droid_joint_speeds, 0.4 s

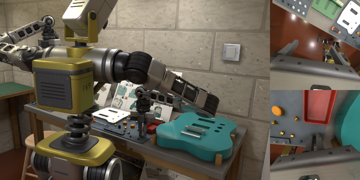R joints 41 52 -74 133 -127 92 70, 269 -168 17, 1 0 -100, 11 -99 0, 10. L joints 128 84 -97 118 -70 115 -141, 305 371 322, 0 0 -100, 0 -100 0, 110. Torso joints 473. Base. Camera -687 -487 503, 90 34 -26, 36 -93 1

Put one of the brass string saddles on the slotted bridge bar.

[0.03, 0.00, 0.03, 0.04, 0.05, 0.04, 0.02, 1.00, 0.00, 0.00, 0.00, 0.00, 0.00, 0.00, 0.00, 0.00, 0.000, 0.000, 0.000, 0.000]
